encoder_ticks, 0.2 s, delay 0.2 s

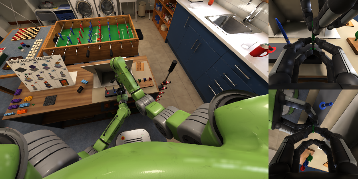R joints -26 23 18 73 118 150 114, 529 23 887, 0 0 -100, 87 50 0, 1, tips 18 -8 147, 18 9 147, -18 6 145, -18 -6 146. L joints -40 -18 8 96 102 50 -30, 514 38 830, 94 2 -35, 2 -100 0, 2, tips 18 8 147, 18 -10 147, -18 -7 146, -18 6 146. Torso joints 720. Base. Camera 99 -10 1550, 49 -8 -87, -16 -99 0
1750,2311,2254,2875,3393,3756,3349,1,18,-8,147,18,9,147,-18,6,145,-18,-6,146,1594,1845,2135,3143,3211,2619,1711,2,18,8,147,18,-10,147,-18,-7,146,-18,6,146,720,0,0,2048

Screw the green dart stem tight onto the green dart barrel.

1750,2309,2235,2906,3365,3787,3543,0,18,1,142,18,-4,141,-18,-3,141,-18,4,141,1593,1844,2135,3144,3209,2621,1713,0,18,4,145,19,-3,144,-18,-4,145,-18,1,144,720,0,0,2048
